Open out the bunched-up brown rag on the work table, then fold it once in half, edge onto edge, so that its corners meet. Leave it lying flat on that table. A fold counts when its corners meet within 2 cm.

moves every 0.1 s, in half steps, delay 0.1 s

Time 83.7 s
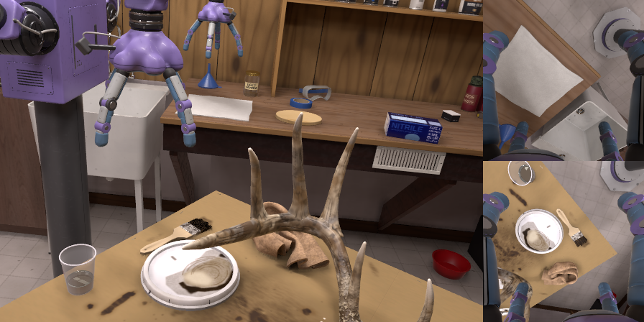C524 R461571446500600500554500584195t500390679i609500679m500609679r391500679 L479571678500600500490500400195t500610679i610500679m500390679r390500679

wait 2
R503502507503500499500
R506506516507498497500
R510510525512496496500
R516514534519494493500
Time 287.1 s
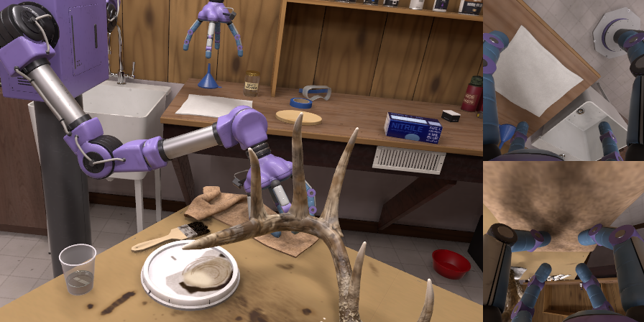C524 R545637467549578462587456521062t500461677i541502678m500543679r458500679 L479571678500600500491500400195t500610679i610500679m500390679r390500679

R511508457494504494500t500494502
R513508458494504494500t500493503i503497502
R516508460494504494500
R522508462493504493500t500493503i504497502
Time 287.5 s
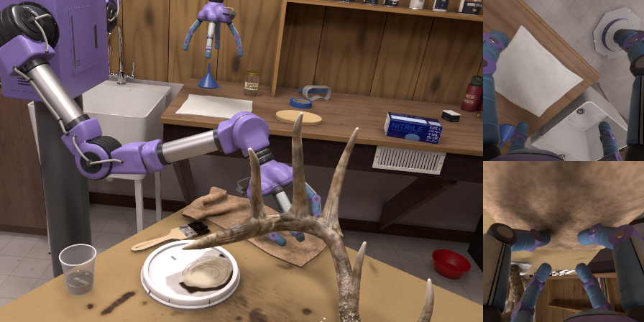C524 R548636459551575458586453520064t500459678i542500679m500543679r458500679 L479571678500600500491500400195t500610679i610500679m500390679r390500679

R526510464493504493500t500493502
R529510466493504493500t500493502
R528510468493504493500
R528512468493504493500i504498501
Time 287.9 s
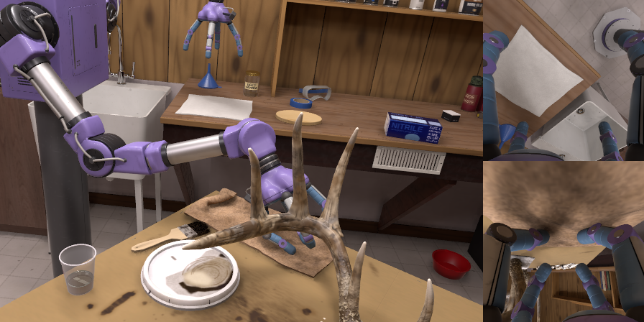C524 R554636452553571453584450520066t500458679i542500679m500543679r458500679 L479571678500600500491500400195t500610679i610500679m500390679r390500679

R527512470495504492500t500494502
R525512473494504494500
R516512482i505499501
Rt500494502
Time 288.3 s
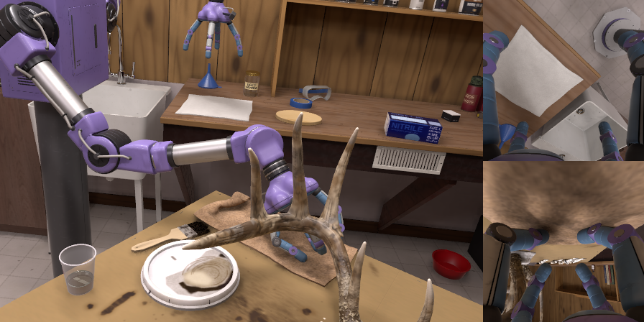C524 R559635446554568450583448519066t500457679i542499679m500543679r458500679 L479571678500600500491500400195t500610679i610500679m500390679r390500679

hold
hold
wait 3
R496496507t500486501i513500501m500507500r493500500
R489480517t500485501i514500501
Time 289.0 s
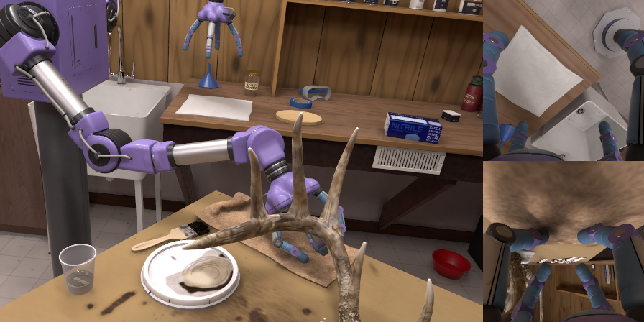C524 R558635446554567449583448520066t500457679i542500679m500543679r457500679 L479571678500600500491500400195t500610679i610500679m500390679r390500679

R481466526t500486501i514500501
R471458534502498501500i505500500
R459460545506492506500t500504499i497501499
R446466553508486510500t500508499i494501499
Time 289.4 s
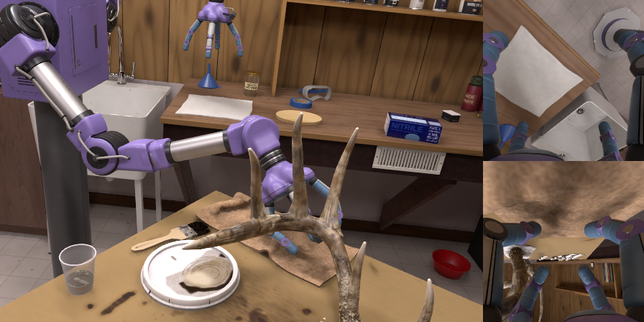C524 R554628453554568451583448520089t500441680i556499680m500550679r451500679 L480571678500600500491500400195t500610679i610500679m500390679r390500679

R440470559510484511500t500508499
R438472560510484514500i497500500
R434474558510484514500
R431476555510484514500
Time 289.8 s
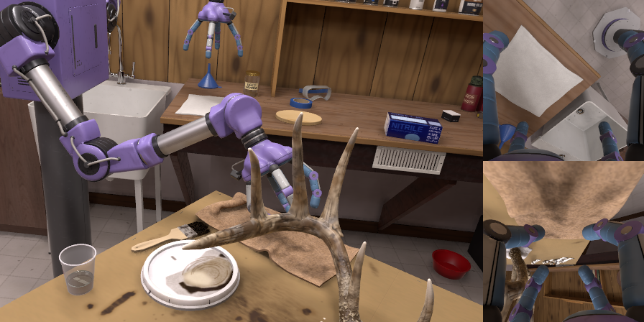C524 R541622466554575461584453527081t500449679i551500679m500550679r451500679 L480571678500600500491500400195t500610679i610500679m500390679r390500679

R428482553509484515500
R425486549509484515500
R423488545507484514500
R420490543506484516500
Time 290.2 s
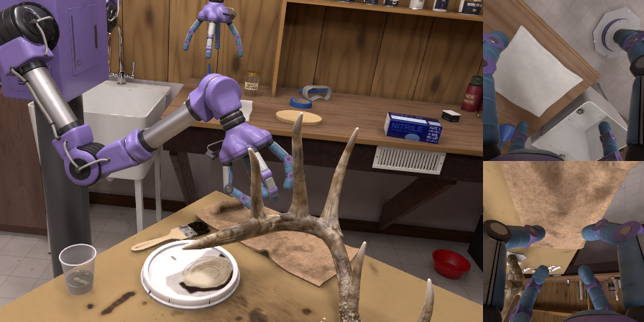C524 R525619477551581472585459534080t500450679i550500679m500550679r451500679 L480571678500600500491500400195t500610679i610500679m500390679r390500679

R420492543508484517500
R422492543509486515500
R425494539507486514500
R428494537505486515500
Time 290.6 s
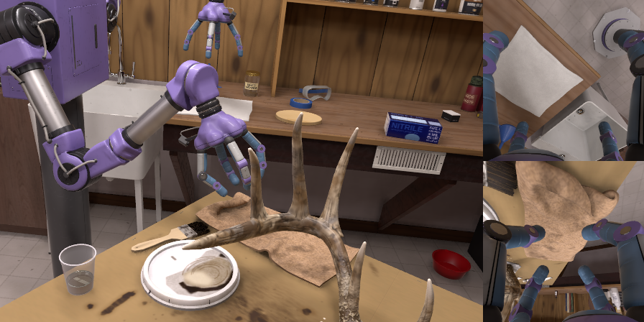C524 R508617486546587481584465542080t500450679i550500679m500550679r451500679 L479571678500600500491500400195t500610679i610500679m500390679r390500679

R444494531504488512500
R463498521503492509500
R482500510503496507500
hold
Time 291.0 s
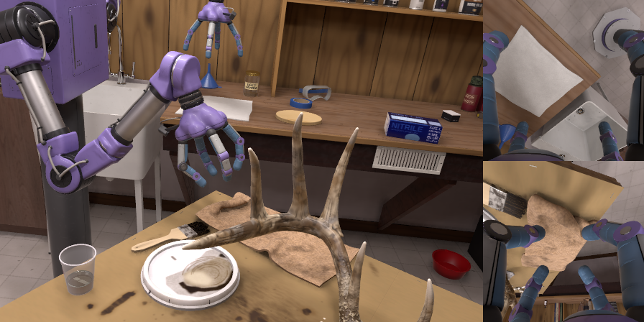C524 R497616492541590486583469547080t500450679i550500679m500550679r451500679 L479571678500600500491500400195t500610679i610500679m500390679r390500679

hold
hold
R515510510500498500500t500501500m500499500
R531518518500496500500t500505499i494500499m500494499r505500499
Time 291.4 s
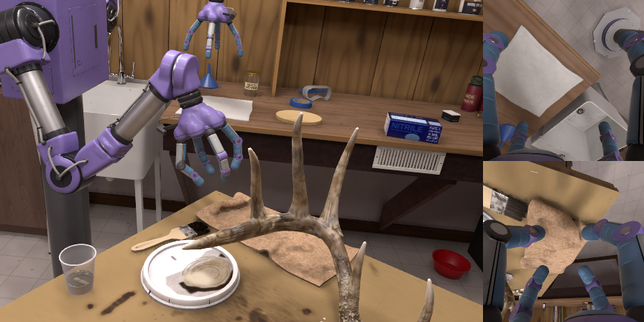C524 R497616492540590486583470548080t500450679i550500679m500550679r451500679 L479571678500600500491500400195t500610679i610500679m500390679r390500679

R541524524501494498500t500503500i497500500m500497500r502500500
R546528525499494497500t500505498i493500498m500493498r507500498
R548530526499492497500t500499500i500500501m500501500r500500501
R546530528499492497500t500499500
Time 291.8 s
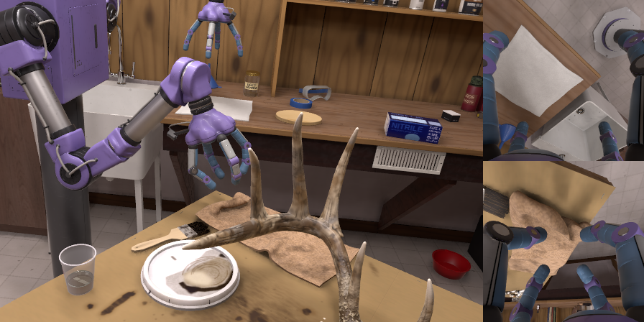C524 R506622498541590489581470551071t500454678i545500678m500545678r455500678 L479571678500600500491500400195t500610679i610500679m500390679r390500679

R540524523499494497500i502500501
R531518518499496497500i501500500
R520510510
hold
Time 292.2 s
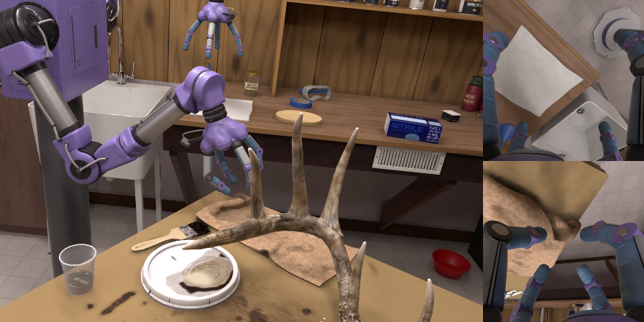C524 R514627502542590490578469554075t500453679i547500679m500547679r453500679 L480571678500600500491500400195t500610679i610500679m500390679r390500679

hold
hold
R502502478t500504500i496500500m500496500r504500500
R508502455
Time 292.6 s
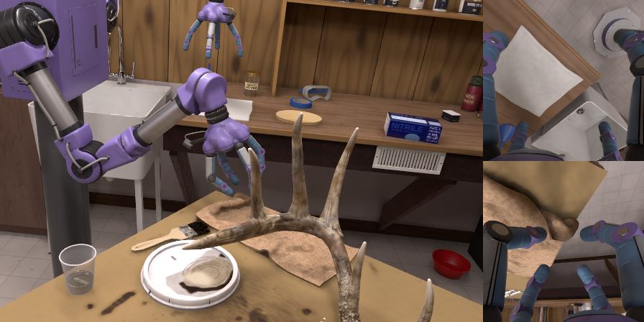C524 R514627502543590490578469554075t500453679i547500679m500547679r453500679 L479571678500600500491500400195t500610679i610500679m500390679r390500679

R514502435t500501500i498500499m500499500r502500499
R514500426t500505499i491500498m500492498r509500497
R515500422t500499500i499500500m500500501r501500500
R515500422t500504499i494500499m500494499r507500499
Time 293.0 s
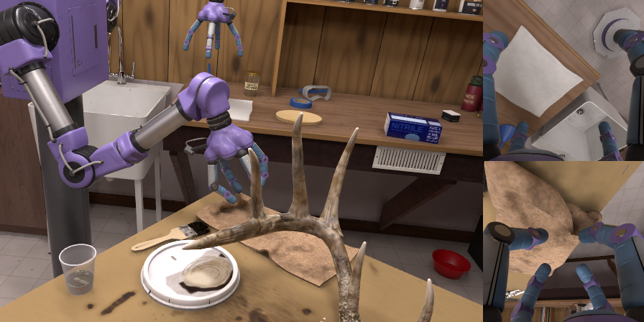C524 R517627488543590490578469554065t500457678i541500678m500542678r459500678 L479571678500600500491500400195t500610679i610500679m500390679r390500679

R514504423t500499501i503500501m500502501r497500501
R513508428
R510520447t500499501r496500501
R506532473
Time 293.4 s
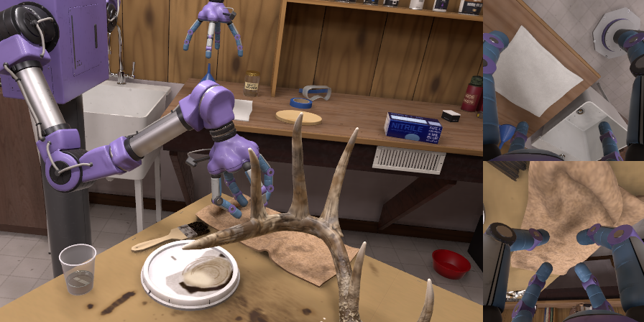C524 R520629472542590490578469554065t500457679i542500678m500542679r459500678 L479571677500600500491500400195t500610679i610500679m500390679r390500679

R502536489
R499532497
R500530500
R499528502
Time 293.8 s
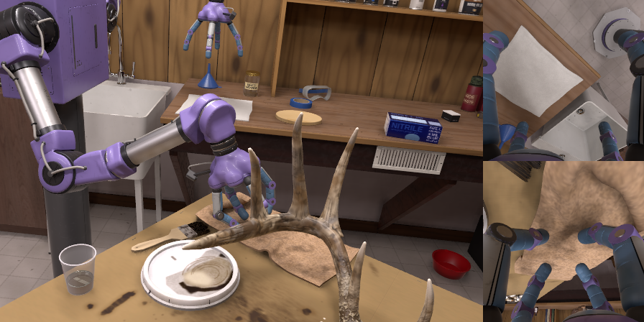C524 R521636470543590490578469554066t500457679i543500679m500542679r458500679 L479571678500600500491500400195t500610679i610500679m500390679r390500679

R500518500
hold
hold
R489510514t500497501
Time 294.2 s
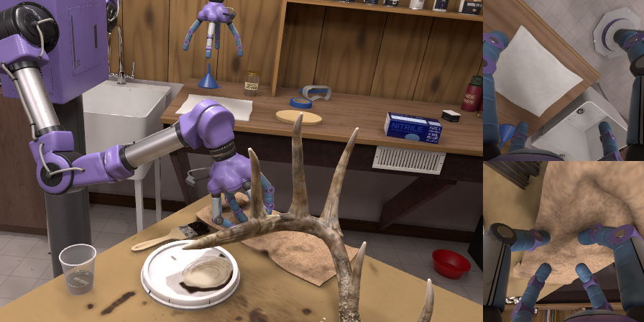C524 R520638470543590490578469555063t500459678i542501678m500542679r458500679 L479571678500600500491500400195t500610679i610500679m500390679r390500679

R478510526t500496501i502498501
R470508535500498500500t500495502i503498502
R467508536t500494502i504498502
R467510536i505498502
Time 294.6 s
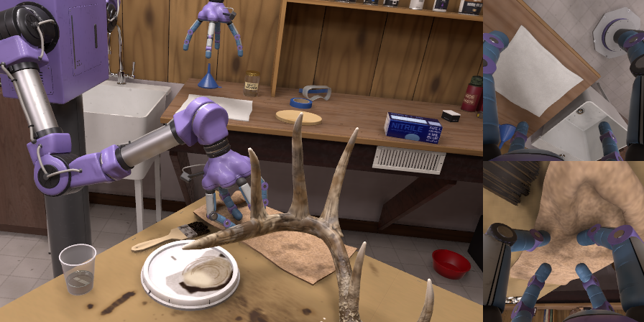C524 R515638476543590490577469555063t500460678i540501678m500542679r458500679 L479571678500600500491500400195t500610679i610500679m500390679r390500679

R467510536t500494502i506498502
R467510536i507498502
R467510536502498501500t500493502
R467510536t500493502i508498502
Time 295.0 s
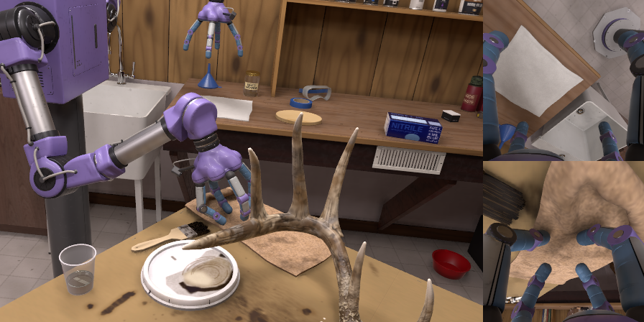C524 R508638483543590490577469556064t500459678i540501678m500542679r458500679 L479571678500600500491500400195t500610679i610500679m500390679r390500679

R467510536t500493503
R467510536i508497503
R467510536502498501500i508497503
R467512536
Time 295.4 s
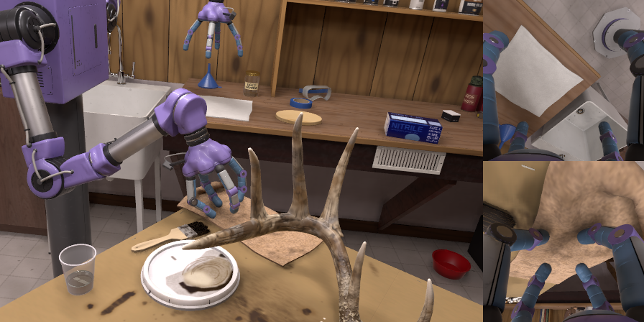C524 R502637491543590490576469557065t500458679i542500679m500542679r458500679 L479571678500600500491500400195t500610679i610500679m500390679r390500679

R467512536t500494502i508498502
R469512533
R474512529i509498502
R484512518
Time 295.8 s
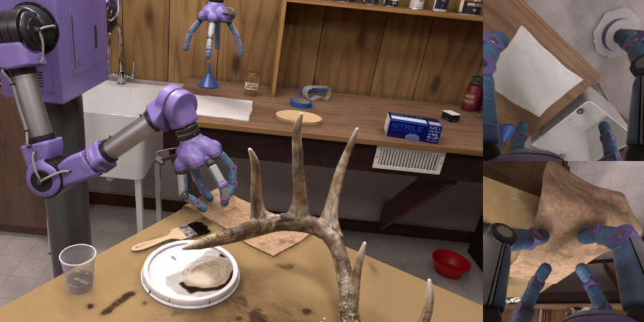C524 R496637497543590490576470557065t500458679i542500679m500543679r458500679 L479571678500600500491500400195t500610679i610500679m500390679r390500679

hold
R499512502503500499500
R499512502
Rt500493502i509498502
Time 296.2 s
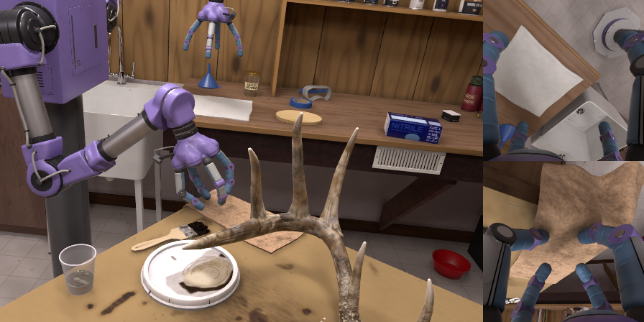C524 R495637498543590491576469557065t500458679i542500679m500543679r458500679 L479571678500600500491500400195t500610679i610500679m500390679r390500679

hold
hold
hold
Ri508498503
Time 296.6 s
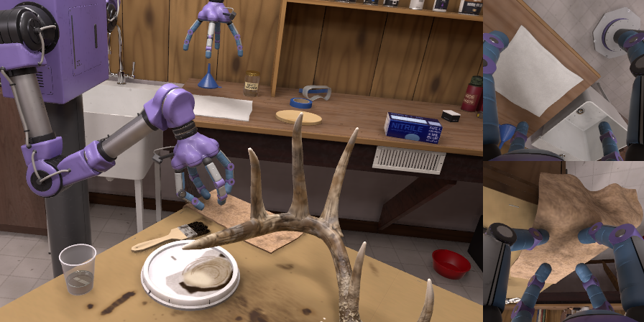C524 R495637498543590491576469557065t500457679i543500678m500543679r458500679 L479571678500600500491500400195t500610679i610500679m500390679r390500679

hold
hold
hold
hold
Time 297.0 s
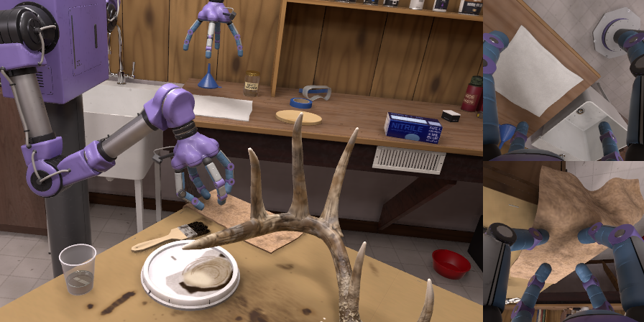C524 R495637498543590491576469557066t500457679i543500679m500543679r458500679 L479571678500600500491500400195t500610679i610500679m500390679r390500679

R505512492t500493501
R514512483
R519514474t500494501
R521514471500500500500
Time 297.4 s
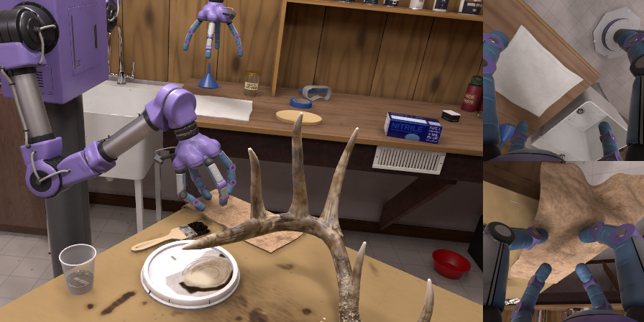C524 R497637496543590492576469557067t500455679i545500679m500543679r458500679 L479571678500600500491500400195t500610679i610500679m500390679r390500679

R520514470t500501500i498499499m500497499r504500499
R520514470t500505498i491499497m500492497r508500497
R518512471t500508498i486499496m500488496r512500496
R517508473
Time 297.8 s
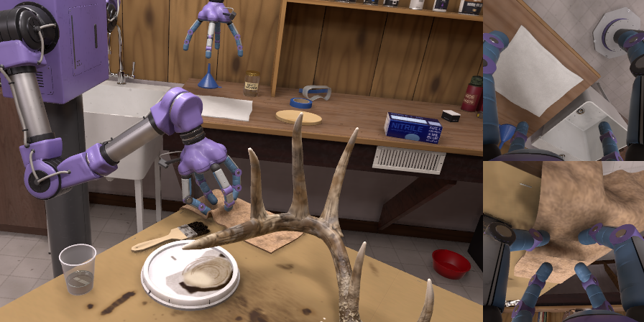C524 R501638490542590492577470557054t500462676i538501677m500536676r464500677 L479571678500600500490500400195t500610679i610500679m500390679r390500679

R519506474i494499499m500495499r505500499
R517502478t500499502i499499501m500500501r501500501
R510502485t500497502i502499501m500502502r498500502
Ri503500502m500503502r497500502
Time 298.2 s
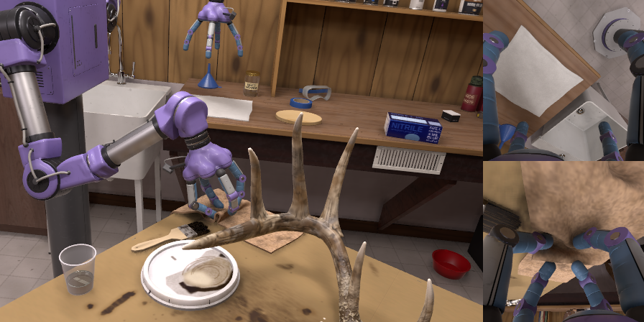C524 R504638486543590491576469557047t500466676i533500676m500532676r468500676 L479571678500600500491500400195t500610679i610500679m500390679r390500679

Rt500497502
Rt500496502m500502501r498500501
Ri503500501r498500501
Rt500496502
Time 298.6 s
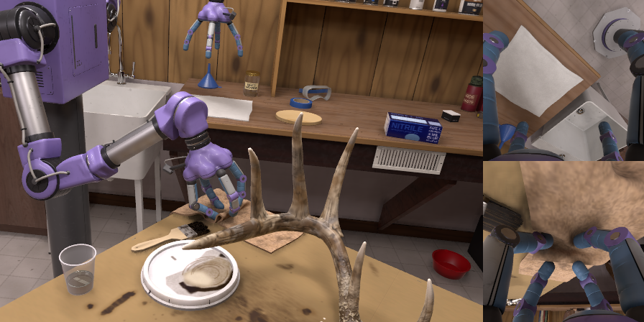C524 R504638485543590491576469557049t500466676i534500677m500535677r466500678 L479571678500600500491500400195t500610679i610500679m500390679r390500679

Ri503500502m500501501
hold
R500504500m500501501
hold
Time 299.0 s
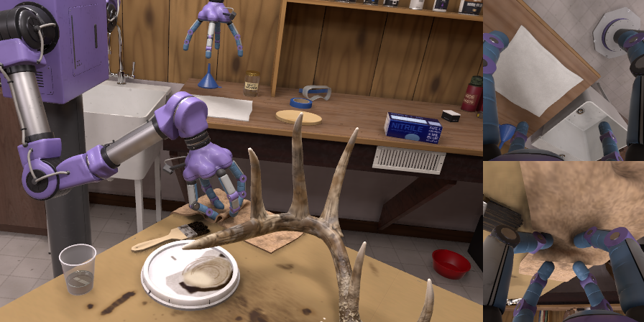C524 R504638485543590491576469557051t500465677i534500677m500536678r465500678 L479571678500600500491500400195t500610679i610500679m500390679r390500679

hold
hold
R500486500
R497464501t500495502i504500501m500501500r498500501
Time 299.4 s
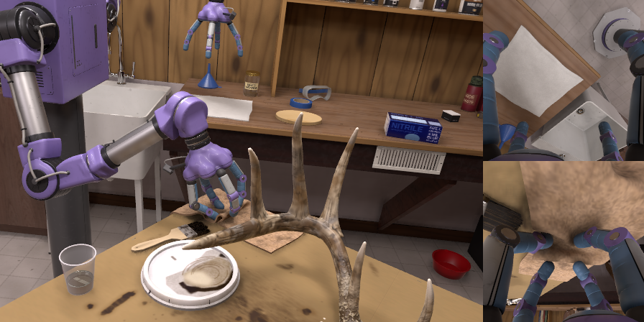C524 R504637485543590491576469557053t500463678i535500678m500536679r465500678 L479571678500600500491500400195t500610679i610500679m500390679r390500679

R497446501t500494501i507500501m500506500r493500501
R501438498t500492500i509500500m500510500r489500500
R519440493499508497500t500493500i509500500m500510500r490500500
R539450484498516496500
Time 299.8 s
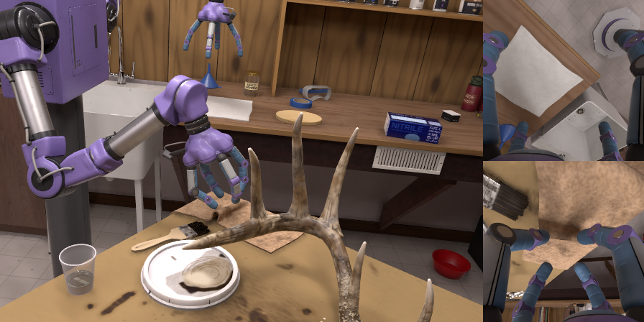C524 R505625485544589490577468555069t500455679i544500679m500544679r456500679 L479571678500600500491500400195t500610679i610500679m500390679r390500679

R562472478497522493500
R578492472495526492500m500501500
R583504468495528490500
R584504469495530490500
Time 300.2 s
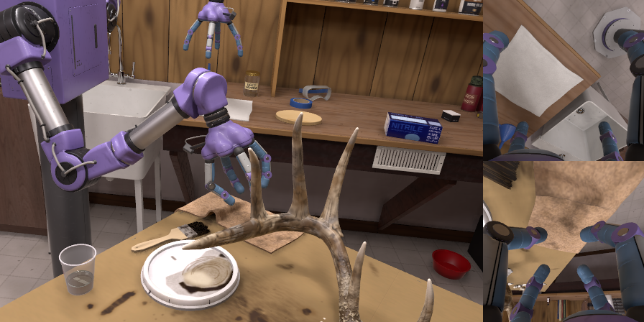C524 R520622479545587481584466541074t500453679i547500679m500547679r453500679 L480571678500600500490500400195t500610679i610500679m500390679r390500679

R584504469495530490500
R583506471493530488500
R579512470493526488500
R571514472492522490500
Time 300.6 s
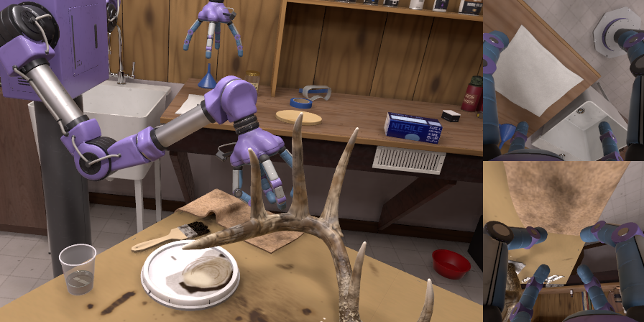C524 R538623472545584469589461524074t500453679i547500679m500547679r453500679 L479571678500600500491500400195t500610679i610500679m500390679r390500679

R556514476494516491500
R540512483494512494500
R520508491
hold
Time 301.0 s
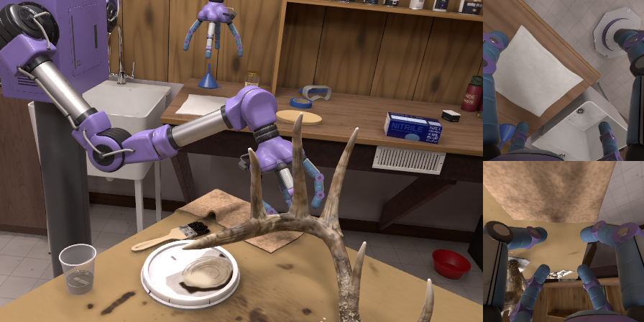C524 R547625468544581462590459517074t500453679i547500679m500547679r453500679 L480571678500600500491500400195t500610679i610500679m500390679r390500679

R500502500
hold
hold
hold
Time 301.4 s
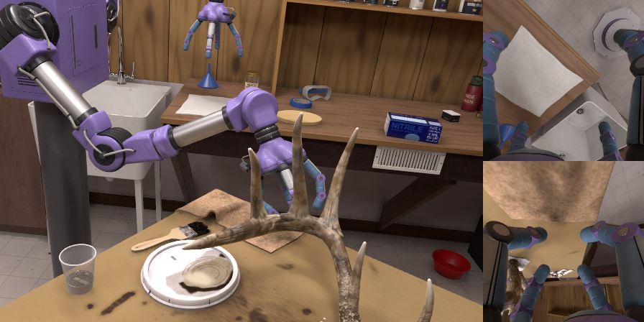C524 R547626468545581462589459517074t500453679i547500679m500547679r453500679 L480571678500600500491500400195t500610679i610500679m500390679r390500679

hold
hold
hold
R504518498
R509538494
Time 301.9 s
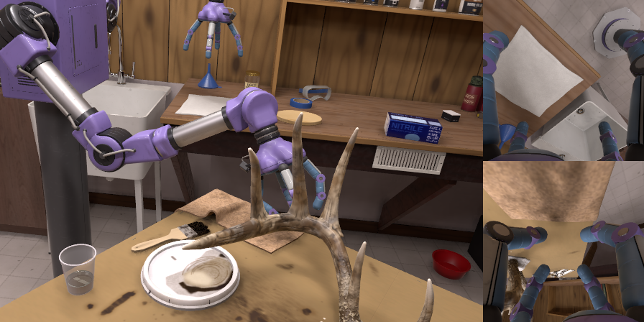C524 R547626468545581462589459518074t500453679i547500679m500547679r453500679 L479571678500600500491500400195t500610679i610500679m500390679r390500679

R510546492
R509540494
R506534494
R507526493499500497500
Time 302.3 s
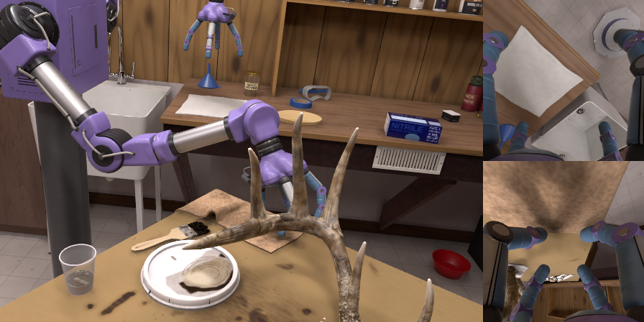C524 R549635466545581462589459517074t500453679i547500679m500547679r453500679 L479571678500600500491500400195t500610679i610500679m500390679r390500679

R514514483498500496500
R520510473496500495500t500498501i501499501
R524508466494502494500
R523508465494502491500t500496502i502498501
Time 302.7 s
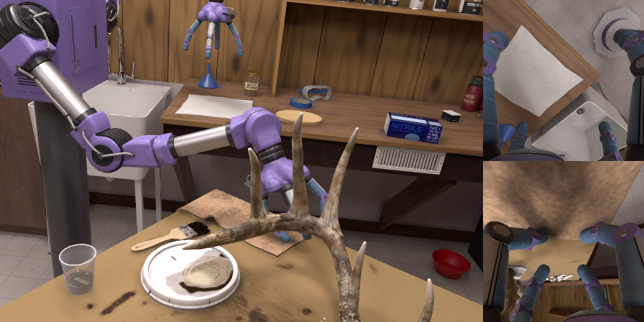C524 R553636462547579460588457518071t500456678i545501678m500547679r453500679 L479571678500600500491500400195t500610679i610500679m500390679r390500679

R522508466494500491500t500495502i503498501
R523508465493500493500t500494502
R524508466493500493500
R524508466494500491500t500494502i504498501
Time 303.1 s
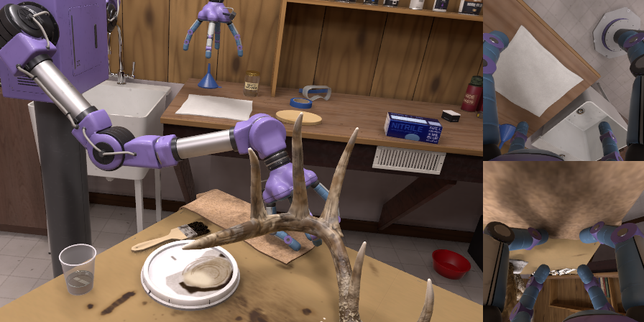C524 R558636455550575457586453519072t500456678i545501678m500547679r453500679 L479571678500600500491500400195t500610679i610500679m500390679r390500679

R524510466494500491500t500494502
R523510465493500493500t500493502i504498502
R522510466493500493500
R520510470494500494500t500493502
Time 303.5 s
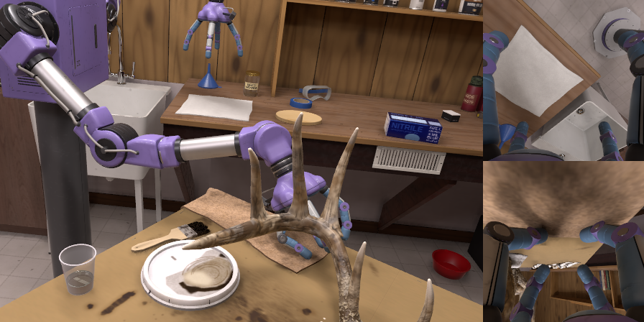C524 R563635449553571454584450521073t500454679i546500679m500547679r453500679 L479571678500600500491500400195t500610679i610500679m500390679r390500679

R512510482496500495500
hold
R499512497
hold
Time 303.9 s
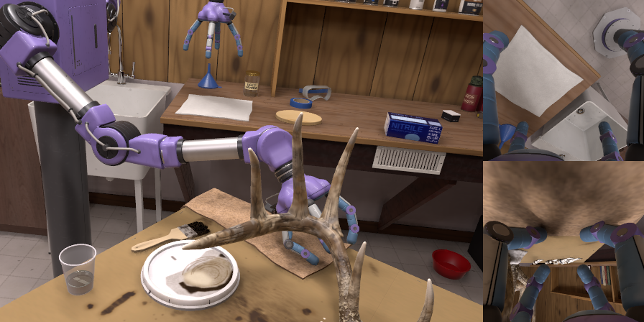C524 R565635446555568452583448522074t500453679i547500679m500547679r453500679 L479571678500600500491500400195t500610679i610500679m500390679r390500679

hold
hold
Ri503498500
hold
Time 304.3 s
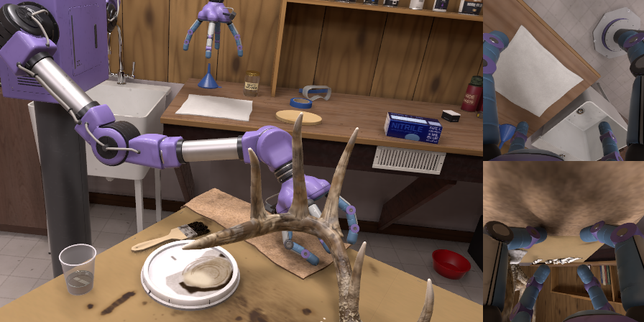C524 R565635445555568452583448522074t500453679i547500679m500547679r453500679 L479571678500600500491500400195t500610679i610500679m500390679r390500679

R504512493
R509512489498500496500
R511512486496500495500
R511512486
